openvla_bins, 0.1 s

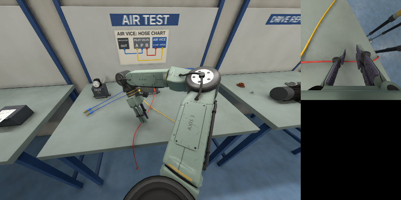R -31 102 574, 41 88 23, -37 40 -84, 30. Base. Head 11 40. Camera 512, 0 -77 -64

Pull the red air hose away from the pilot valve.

127 128 127 129 127 127 63 128 128 128 128 128
